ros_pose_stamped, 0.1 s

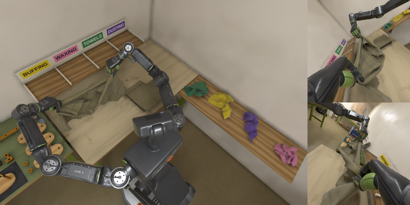R 590 -180 330, 6 22 -97, 22 95 23, 0, tips 28 48 120, 22 60 128, 5 39 121, -12 47 122, -27 49 109. L 591 219 331, 6 -22 -97, -23 95 -23, 0, tips 0 -57 116, 20 -38 120, 2 -66 131, -13 -47 121, -28 -49 109. Base. Camera -154 280 1318, 33 -43 -84, -72 -69 7
right_pose: {position: {x: 0.5903, y: -0.1796, z: 0.3304}, orientation: {x: 0.111, y: 0.987, z: 0.113, w: 0.015}}
right_gripper: {position: 0.0000}
right_thumb: {thumb_x: 0.0280, thumb_y: 0.0484, thumb_z: 0.1199}
right_index: {index_x: 0.0218, index_y: 0.0599, index_z: 0.1280}
right_middle: {middle_x: 0.0051, middle_y: 0.0390, middle_z: 0.1212}
right_ring: {ring_x: -0.0124, ring_y: 0.0467, ring_z: 0.1220}
right_little: {little_x: -0.0271, little_y: 0.0486, little_z: 0.1092}
left_pose: {position: {x: 0.5913, y: 0.2189, z: 0.3307}, orientation: {x: -0.118, y: 0.986, z: -0.115, w: 0.017}}
left_gripper: {position: 0.0000}
left_thumb: {thumb_x: 0.0001, thumb_y: -0.0569, thumb_z: 0.1159}
left_index: {index_x: 0.0198, index_y: -0.0376, index_z: 0.1204}
left_middle: {middle_x: 0.0023, middle_y: -0.0661, middle_z: 0.1308}
left_ring: {ring_x: -0.0132, ring_y: -0.0470, ring_z: 0.1215}
left_little: {little_x: -0.0277, little_y: -0.0489, little_z: 0.1093}
base: {forward: 0.0000, left: 0.0000, turn_left: 0.000}

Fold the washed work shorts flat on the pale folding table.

right_pose: {position: {x: 0.5710, y: -0.1803, z: 0.2994}, orientation: {x: 0.114, y: 0.987, z: 0.108, w: 0.014}}
right_thumb: {thumb_x: 0.0210, thumb_y: 0.0727, thumb_z: 0.1061}
right_index: {index_x: 0.0183, index_y: 0.0262, index_z: 0.1133}
right_middle: {middle_x: 0.0049, middle_y: 0.0364, middle_z: 0.1195}
right_ring: {ring_x: -0.0126, ring_y: 0.0474, ring_z: 0.1218}
right_little: {little_x: -0.0276, little_y: 0.0493, little_z: 0.1092}
left_pose: {position: {x: 0.5767, y: 0.2211, z: 0.3026}, orientation: {x: -0.127, y: 0.987, z: -0.103, w: 0.016}}
left_thumb: {thumb_x: 0.0187, thumb_y: -0.0765, thumb_z: 0.1053}
left_index: {index_x: 0.0178, index_y: -0.0273, index_z: 0.1137}
left_middle: {middle_x: 0.0052, middle_y: -0.0386, middle_z: 0.1183}
left_ring: {ring_x: -0.0124, ring_y: -0.0465, ring_z: 0.1213}
